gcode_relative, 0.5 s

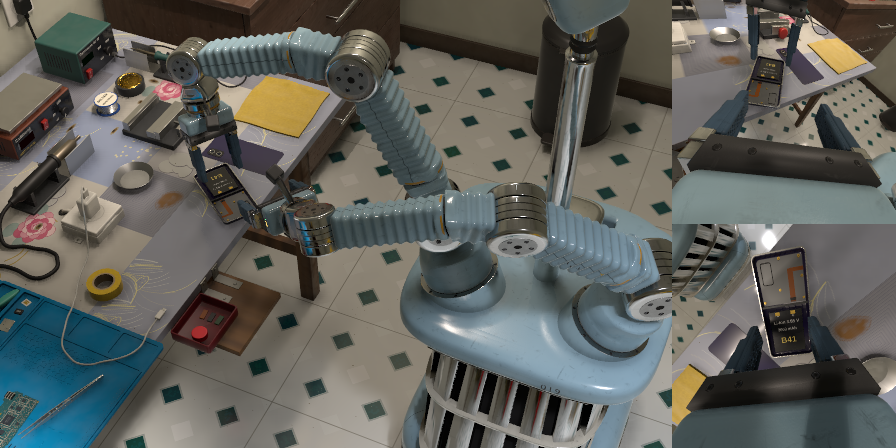R 167 -619 748, 16 23 -96, 84 -54 1, 65. L 227 -471 777, -52 -74 -42, -82 57 0, 94. Camera 1292 253 1998, -61 -34 -71, -45 89 -4

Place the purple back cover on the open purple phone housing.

T1 G91 G1 X-64.3 Y-1.9 Z11.9 A-10.8 B5.1 C22.0 S90.2
